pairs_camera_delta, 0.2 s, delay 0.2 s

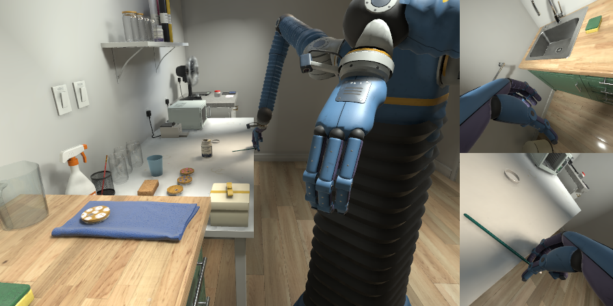R 168 -29 1694, 6 96 26, -22 -24 95, 19, tips 15 25 145, 23 58 142, 7 59 142, -9 31 70. L 145 48 400, 7 91 41, 56 -38 74, 70, tips 15 1 143, 23 -84 142, 6 -84 142, -11 -85 138. Camera 585, -3 -93 -36

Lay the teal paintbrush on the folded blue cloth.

R: position x=-1 y=-4 z=-2 rotation rx=-0.3 ry=-2.7 rz=-0.5 grip=+5 thumb thumb_x=+0 thumb_y=-2 thumb_z=-1 index index_x=+1 index_y=+5 index_z=+0 middle middle_x=+0 middle_y=+2 middle_z=+0 ring ring_x=+0 ring_y=+0 ring_z=+0 | L: position x=+0 y=+0 z=+0 grip=+1 thumb thumb_x=+0 thumb_y=+0 thumb_z=+0 index index_x=+0 index_y=+0 index_z=+0 middle middle_x=+0 middle_y=-1 middle_z=+0 ring ring_x=+0 ring_y=+0 ring_z=+0
